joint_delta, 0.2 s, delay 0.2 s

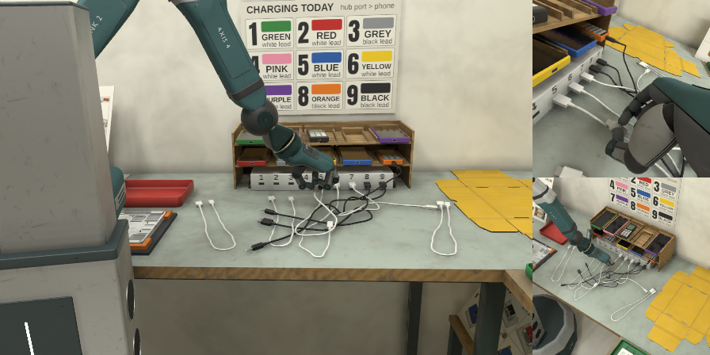R joints 79 29 125 -17 34, 192 -514 855, 36 -10 -93, -26 -96 0, 1, tips 19 35 107, 18 58 107, 6 45 63. Torso joints 585. Base. Camera -742 -263 1178, 95 -14 -29, -15 -99 -3

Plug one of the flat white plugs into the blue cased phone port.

R508509580418496499t501510495i502491495m500500500
